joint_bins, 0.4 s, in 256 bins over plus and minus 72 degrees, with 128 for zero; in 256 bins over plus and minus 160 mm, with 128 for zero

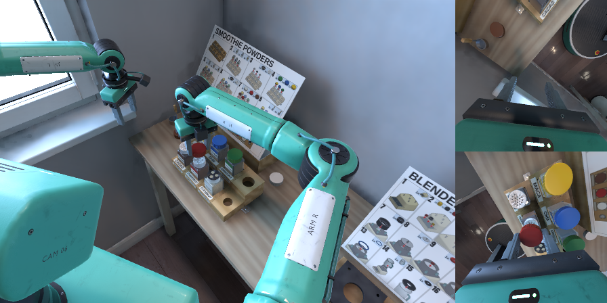R joints 90 8 -90 82 -90 90 -153, 592 68 960, 0 0 -100, 74 -67 0, 47. L joints 118 49 -124 96 -73 76 130, 615 329 991, 0 0 -100, -100 -1 0, 62. Torso joints 605. Base. Camera 64 -219 1624, 62 22 -75, 36 -93 2

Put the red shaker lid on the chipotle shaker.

125 128 126 128 125 125 128 102 128 128 128 128 128 128 128 143 128 128 128 128
